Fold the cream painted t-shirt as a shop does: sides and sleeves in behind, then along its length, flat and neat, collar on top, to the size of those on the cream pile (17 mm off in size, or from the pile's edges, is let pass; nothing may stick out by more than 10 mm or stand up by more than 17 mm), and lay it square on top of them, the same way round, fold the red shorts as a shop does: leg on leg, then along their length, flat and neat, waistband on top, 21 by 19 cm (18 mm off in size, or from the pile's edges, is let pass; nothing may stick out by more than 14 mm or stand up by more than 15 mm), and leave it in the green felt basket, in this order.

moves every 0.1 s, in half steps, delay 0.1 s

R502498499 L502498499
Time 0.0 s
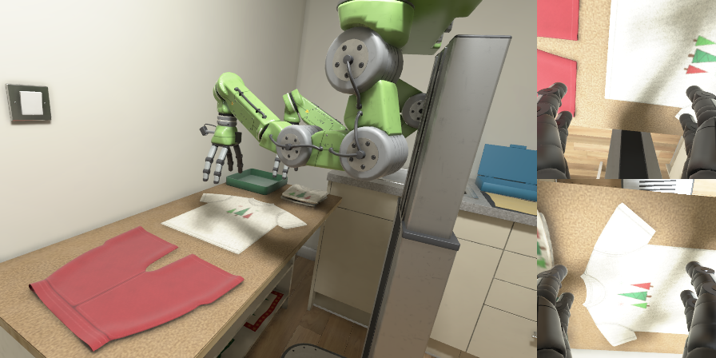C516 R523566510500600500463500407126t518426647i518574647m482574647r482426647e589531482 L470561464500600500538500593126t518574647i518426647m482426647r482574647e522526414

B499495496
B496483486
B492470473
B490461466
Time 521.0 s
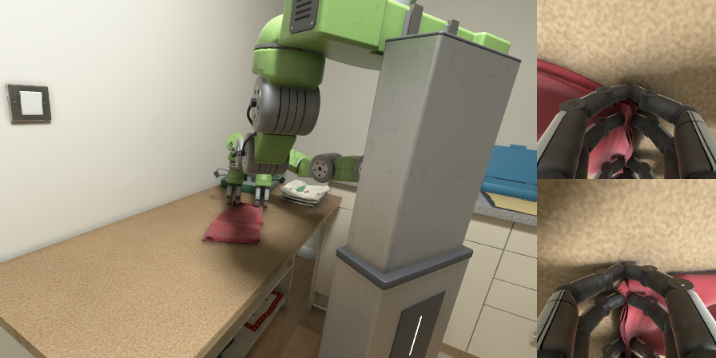C516 R503613531500599490503490401000t518491645i518505644m482507644r482490645e556553481 L473613531501600491497509600000t518509645i518495644m482491645r482511646e491543461

R500490496t500503501i500499502m500506503 L501496494502502501500t500497501i500502501
R499482493503500499500t500504501i500496501 L502486492t501495500i500505500
R500474491504500500500t500505500i500495500 L501476489504500500500t501495500i500506500
R502468488505500498500t500506500i500494500 L501468487506500501500t500494500
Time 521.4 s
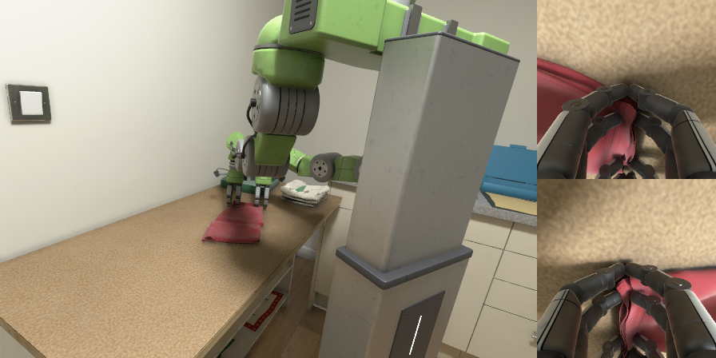C516 R502610531500600492502492400000t518493648i518506648m482513647r482486647e556552480 L473610530500600493498507600000t519507648i518494648m482487646r482514647e492545459

R502464485505500498500t500507499i500494499 L503466483509500500500t500493499
R502464480507500499500t500507496i500489495m500492497r500508497 L502462480509500500500t500492496i500513494m500509497r500491497
R501464478509500500500t500514493i500479489m500482493r500518493 L501464478509500500500t500484492i500524487m500519492r500480492
R500466475509498500500t500521488i500469481m500473487r500526487 L500464475509500500500t500478487i500533479m500528486r500472486
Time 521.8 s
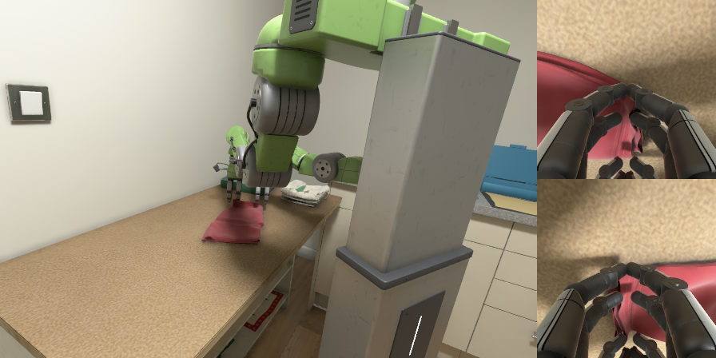C516 R503604528500600496502496400000t518494648i518506649m482510645r482490645e557551477 L473604527500600499497501600000t518506648i518494649m482490645r482510646e492548454

R501468473507498499500t500523487i500467479m500476487r500524487 L501470473510500499500t500477486i500534477m500523487r500476486
R502470471507500499500 L502472471509500500500i500534478r500478487
R501476473507500499500t500517490i500475484m500483491r500517491 L501476473509500500500
R500480475505500498500t500510494i500485490m500492496r500508496 L500478475507500499500t500478487
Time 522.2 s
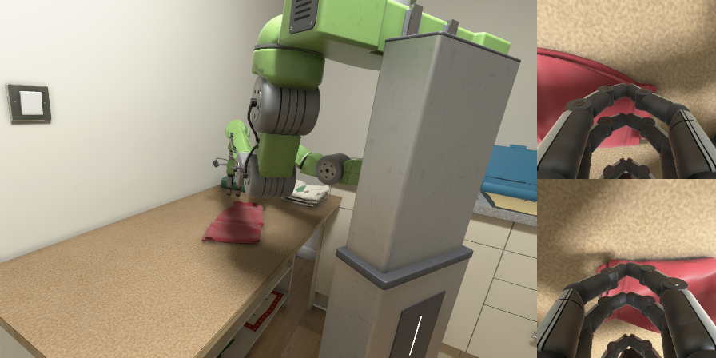C516 R503597523500600503503503400000t518495647i518505648m482505644r482495644e559551471 L474597522499600507498493600000t518505647i518495648m482495644r482505644e494552444

R502486480504500500500t500502498i500495497m500503501r500497501 L500486479t500483490i500525483m500517491r500483491
R501490487i500496497 L502492485502500501500t500490494i500515490m500507497r500492496
R502496492t500502498 L502496492t500498498i500504496m500497501r500502501
Lt500498498m500497501r500503501
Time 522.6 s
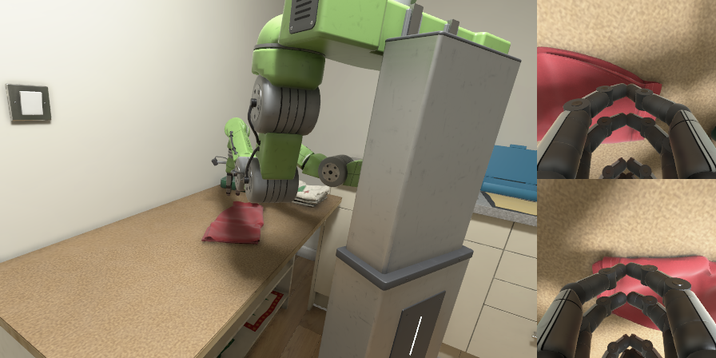C516 R503595520500600505503505400000t518494646i518506647m482508645r482492645e560551469 L474595519499600510497490599000t518505647i518494647m482494644r482506644e494554441

Lt500498498i500504497
R501498498501500498500m500499500 Li500505498r500501500
R501498498i500496498r500501500 Lt500498498
Lr500499500
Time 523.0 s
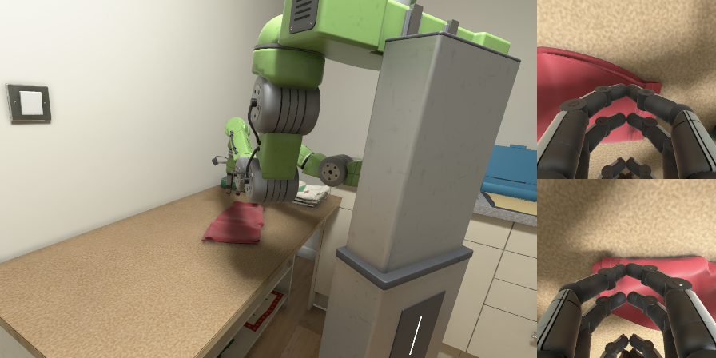C516 R503595520500600505503505400000t518494646i518506647m482507645r482492645e560551469 L474595519499600509498490600000t518506646i518493647m482492645r482508645e494553441

Rt500502499 Lm500501500
R500500500 L499498497i500504498
R499500502m500499500r500501500 L497496498t500506501i500496501m500497502r500503502
R494498506497500501500t500501499i500498499 L492492498t500508501i500492501m500496502
R490498510t500498500i500501500m500500501r500500501 L486488497498500499500t500506500i500493500m500497501
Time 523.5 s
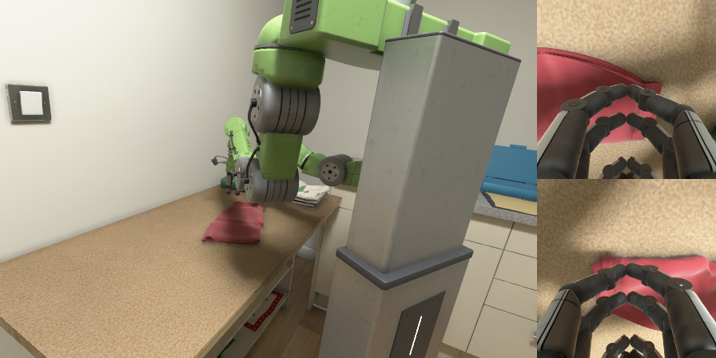C516 R502595520501600505503505400000t518493646i518506647m482507645r482492645e559551469 L473595519499600509498491600001t518509646i518493647m482491646r482509646e494553441

R484498516497500501500t500490500i500510500m500507501r500494501 L481486494t500505500i500492500m500495500r500505500
R482502520496500500500t500489500i500511500m500507501r500493501 L474484493498500499500t500501500i500497500m500498500r500503500
R479502521495502502500m500507501r500493501 L472482489498500499500t500504500i500495500m500494500r500506500
R479504521495502502500t500495501i500506501m500505501r500494501 L474482485498500499500t500502500i500498499m500497500r500503500
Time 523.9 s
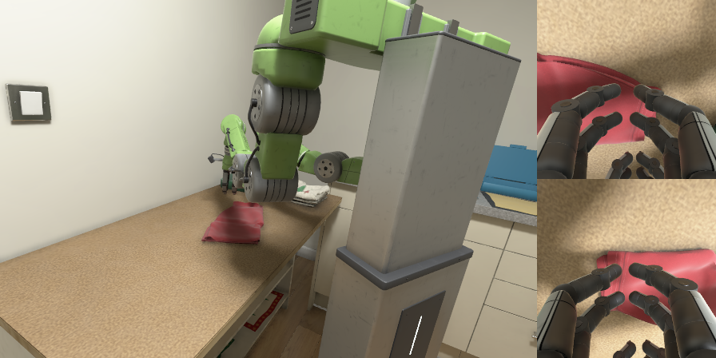C516 R499596524501600502503502400015t518484646i518515647m482513646r482487646e555549474 L469592518500600508498492600014t518515646i518485647m482487646r482513647e491550442

R480504519495500502500t500495500i500507500m500507500r500493500 L476484482t500505500i500495500m500494500r500506500
R481506517495500502500t500495500m500506500r500494500 L477484480497500501500t500501500i500498500m500498500r500502500
R481508514495500502500t500495500i500506500m500507500r500493500 L478484478t500505500i500495500m500494500r500506500
R482512515495500502500t500496500 L479486477497500501500t500501500i500498500m500498500r500502500
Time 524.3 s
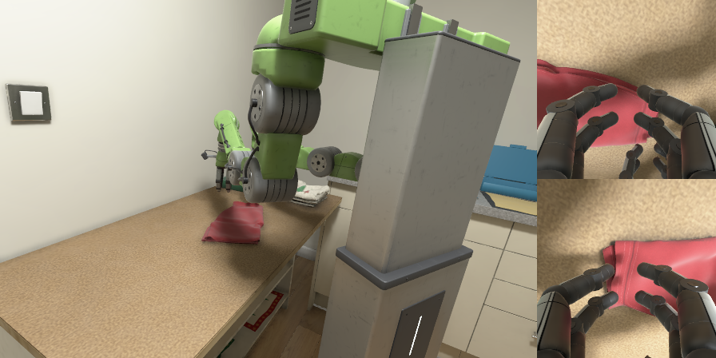C516 R494597528500600497502497400028t518478646i518522647m482519647r482480646e551546479 L463589514500600507498493600021t518519646i518481647m482482646r482518647e489549440

R483516514495500502500t500495500i500506500m500507500r500493500 L482488474t500504500i500495500m500495500r500505500
R486520513495500502500t500498500i500502500m500503500r500497500 L481488473t500501500i500499500m500498500r500502500
R488520509495500502500t500496501i500505500m500506500r500494500 L484488475498500499500t500504500i500496500m500496500r500504500
R490518506495500502500t500497500 L488490477t500501500i500499500m500499500r500501500
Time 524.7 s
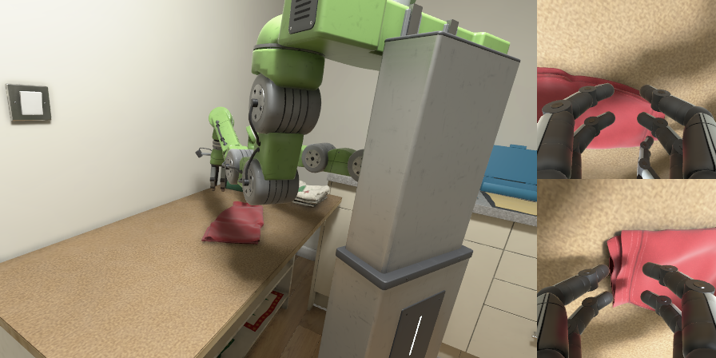C516 R491601531500600492502492400037t518473646i518526647m482525647r482474647e547544484 L459587510500600506497494600028t518522646i518478647m482478646r482522647e488547437

R493514505m500504500 L492494482t500503500i500497500m500497500r500503500
R496510503497500501500 L496496486
hold
L502498497
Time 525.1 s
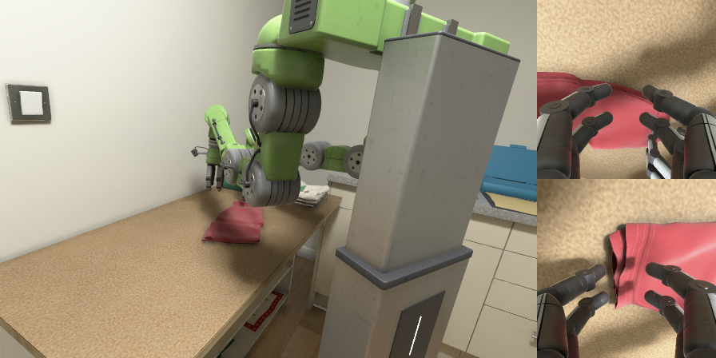C516 R489604532500599489502489401043t518470646i518529647m482529647r482470647e545544486 L457586506501600506497494600034t518525646i518475647m482475646r482525647e488547436

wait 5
L503498499
hold
hold
hold
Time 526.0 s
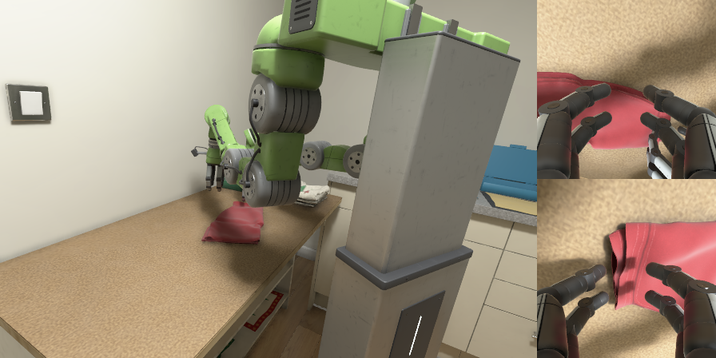C516 R489604532500599489503489401043t518470646i518529647m482530647r482470647e546544486 L457586506501600506497495600035t518525646i518475647m482475646r482525647e488547436

R501504498
R501510498
R501516498
R503518499
R503518499
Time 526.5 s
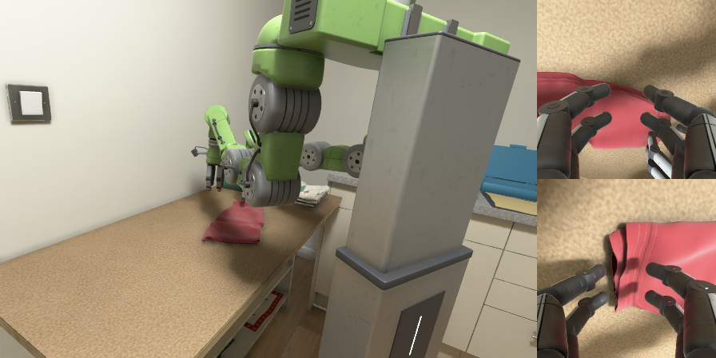C516 R489607532500599489503489401043t518470646i518529647m482530647r482470647e545545486 L457586506501600506497494600035t518525646i518475647m482475646r482525647e488547436

R503520499
R501520498
R501520498
R501516498
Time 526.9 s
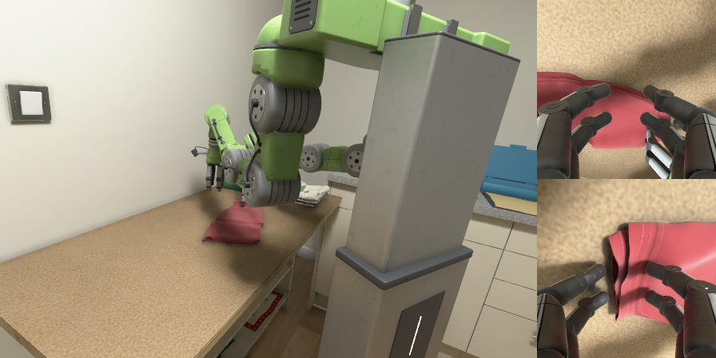C516 R488610532500599489503489401043t518470646i518529647m482530647r482470647e545546486 L457586506501600506497494600035t518525646i518475647m482475646r482525647e488547436

R501512498
R502506497
R502506497
hold
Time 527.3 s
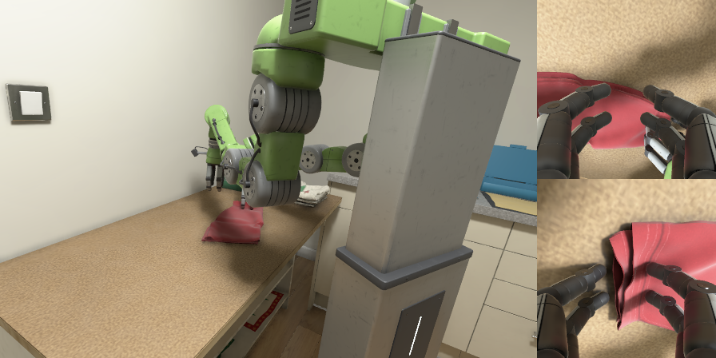C516 R488613532500599490503490401043t518470646i518530647m482530647r482470646e545547486 L457586506501600506497494600035t518525646i518475647m482475646r482525647e488547436

hold
Rt501500501
Rt501499501i500499500m500499500
R503506495t500504499i500493498m500493498r500506499
R505506491t500512497i500480494m500480494r500519495
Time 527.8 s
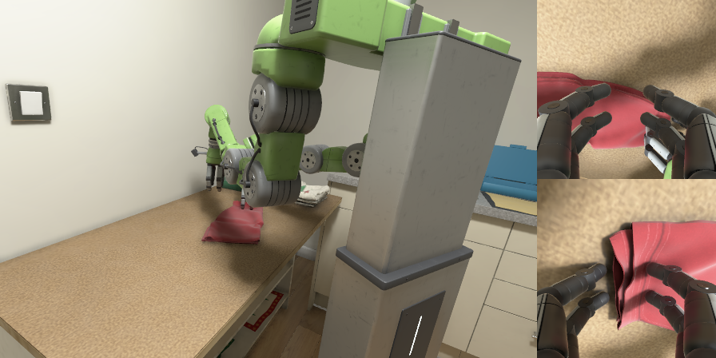C516 R488613532500600490503490401042t519471646i518529647m482529647r482471646e545547486 L457586506501600506497494600035t518525646i518475647m482475646r482525647e488547436

R504506489t500521493i500469488m500469488r500531489
R503504490t500525491i500467486m500468486r500532486
R502502492t500513497i500483495m500484495r500516495
R503504490t500502502i500498502m500495501r500504501
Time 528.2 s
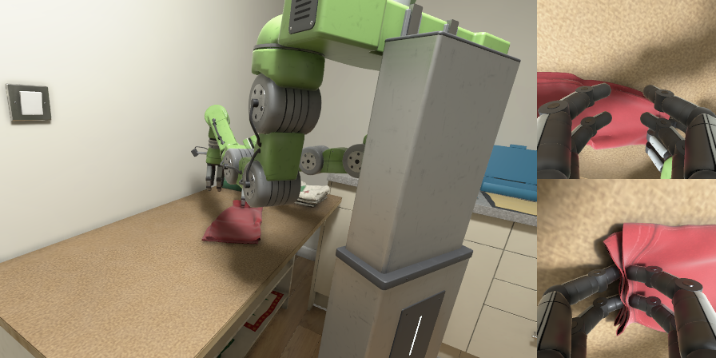C516 R488614531500599490503490401002t519488641i518506640m482509640r482491640e546548485 L457586506501600506497494600035t518525646i518475647m482475646r482525647e488547436

R503506490t500500501i500500502m500497501r500502501
R504508489t500498502i500505504m500503503r500497503
R504506489t500494503i500512505m500509504r500492504
R504506489t500496503i500511505
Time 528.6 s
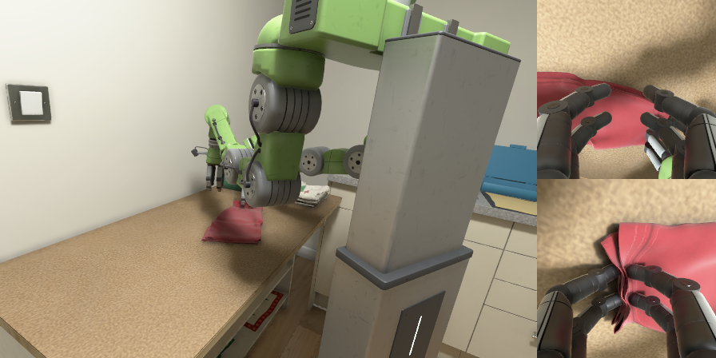C516 R488614530499599490503490401008t519485645i518508643m482510643r482486645e546549484 L457586506501600505497495600035t518525646i518475647m482475646r482525647e488547436

R504508489t500497502i500512504m500510504r500495502
R504508489i500508503m500507503r500499501
R504508489t500503499i500498500m500497499r500506498
R504510489t500512496i500485495m500484494r500518493
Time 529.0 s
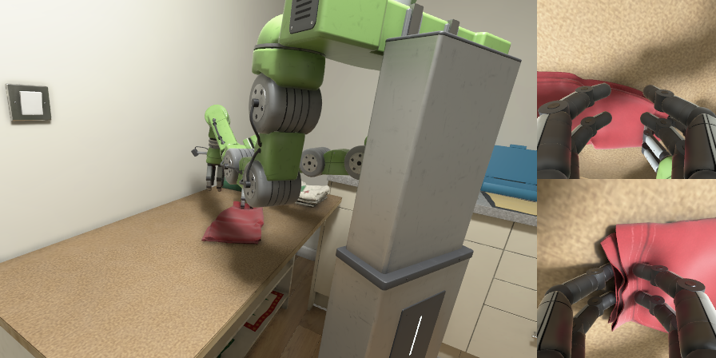C516 R488613529500600490503490400017t519482647i518514645m482516646r482483647e546549483 L457586506501600506497494600035t518525646i518475647m482475646r482525647e488547436

R505510487t500521491i500474488m500473487r500529486
R504506489t500522489i500471484m500470484r500531483
R504506489t500520490i500474485r500528485
R506508490
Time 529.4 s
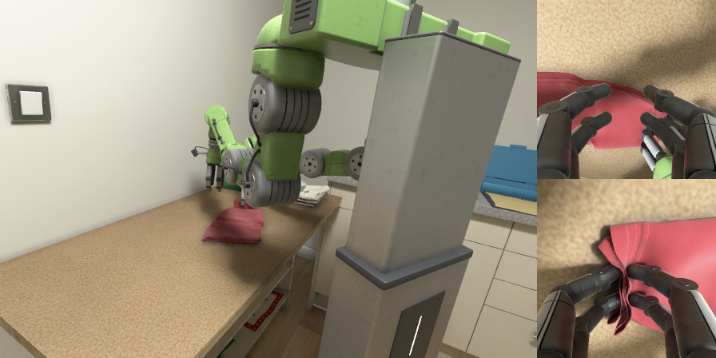C516 R488613527500600490503490401001t518489644i518507643m482508643r482490644e546550482 L457586506501600506497494600035t518525646i518475647m482475646r482525647e488547436

R506508490
Ri500474485m500474485r500528484
hold
hold
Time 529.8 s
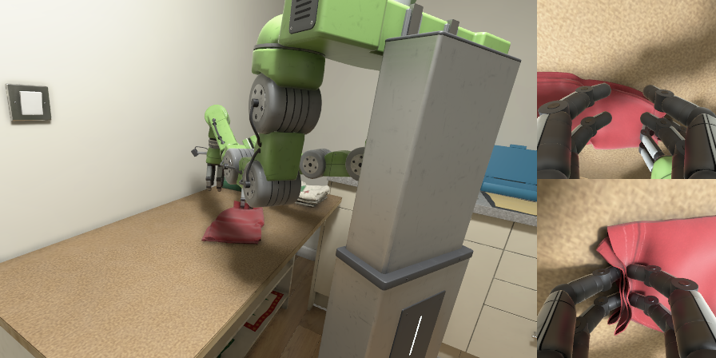C516 R488613527500600490503490401001t518490644i518507643m482508643r482491644e547550482 L457586506501600506497494600035t518525646i518475647m482475646r482525647e488547436

R505508496
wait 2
R506506494
R506502494500500500500
R506496494503500499500
R506488494t500519490
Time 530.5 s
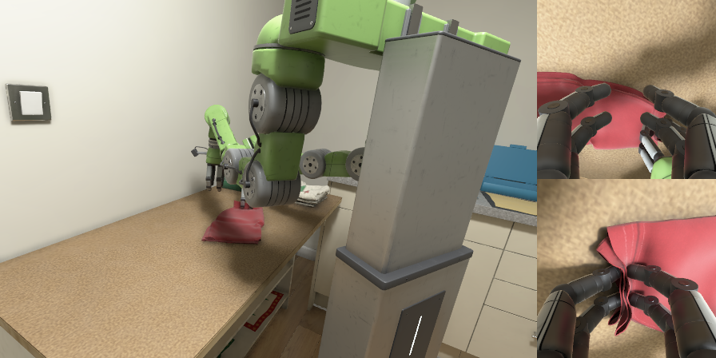C516 R488613526500600491502491400001t518490644i518507643m482508643r482491644e547550481 L457586506501600506497495600035t518525646i518475647m482475646r482525647e488547436

R504478493504500500500
R502470492506500501500
R501466487509500500500
R503466483509500500500
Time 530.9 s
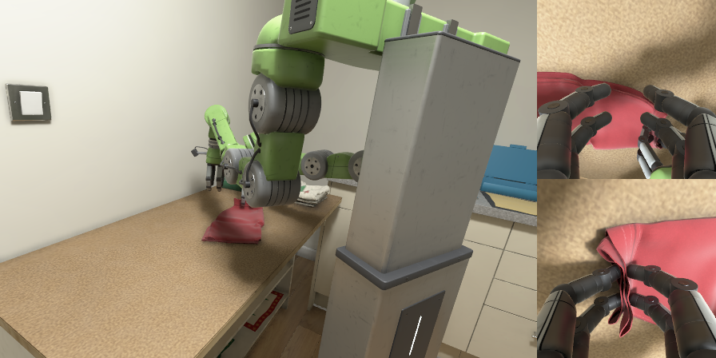C516 R489608525500600495503495400001t518490644i518507643m482508643r482491644e548551479 L457586506501600505497495600035t518525646i518475647m482475646r482525647e488547436

R502466480510500499500
R503470479510500499500
R502472476509500500500
R503474474509500500500
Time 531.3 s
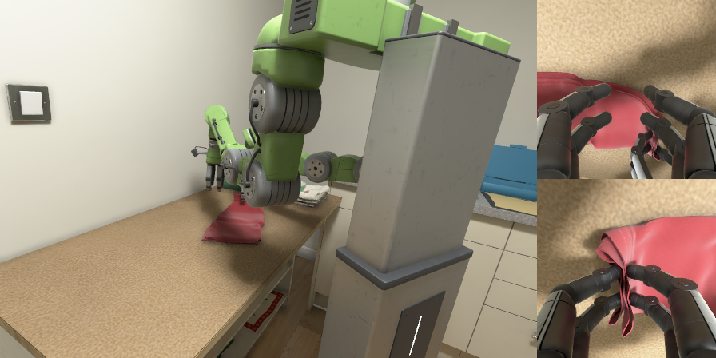C516 R489602522500600502502502400001t518490644i518507643m482508643r482491644e549551475 L457586506501600505497495600035t518525646i518475647m482475646r482525647e488547436

R502476476509500500500
R503482479507500499500
R502488485
R501492489503500499500
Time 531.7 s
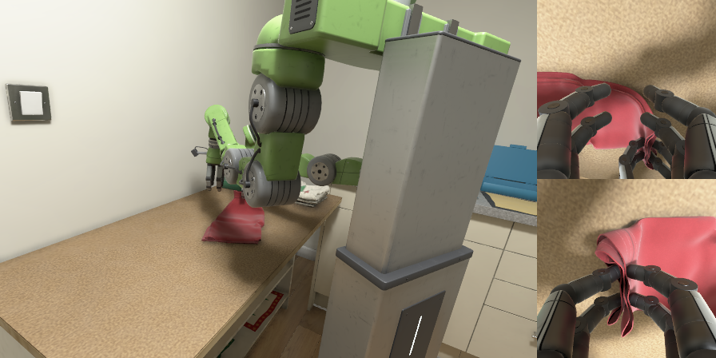C516 R489598517499600507502507400001t518490644i518506643m482508643r482491644e551552470 L457586506501600506497495600035t518525646i518475647m482475646r482525647e488547436

hold
hold
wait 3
R502496497 L502498497
R502494492501498498500 L500500496
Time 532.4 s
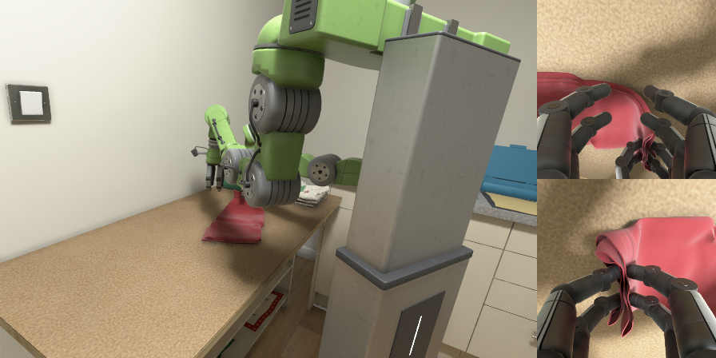C516 R489597517500600508502508400001t518490644i518506643m482508643r482491644e552552469 L457586506501600506497494600035t518525646i518475647m482475646r482525647e488547436

R501488487503498499500 L499500490503500499500
R502484480504500500500 L496500486504500497500
R501480473507500499500 L495500481506500497500
R502480467509500500500 L493502475507500495500
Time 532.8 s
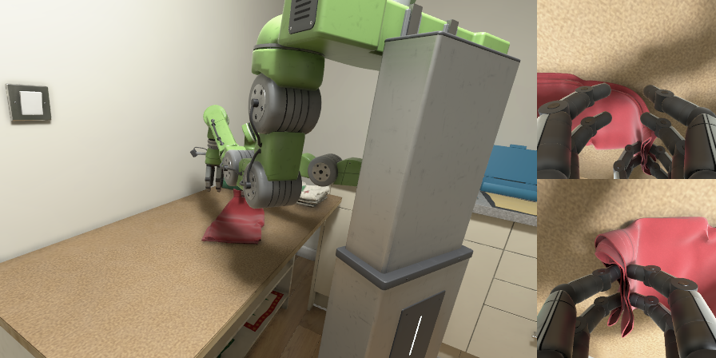C516 R489595514500599510503510401001t518490644i518506643m482508643r482491644e552552467 L457586505502600507497493600035t518525646i518475647m482475646r482525647e487549433

R502480460509500500500 L492502473507502495500
R503482458510500499500 L491502472509502496500
R502490455510500499500 L491502472509502496500
R502496455512500500500 L491504472509500496500
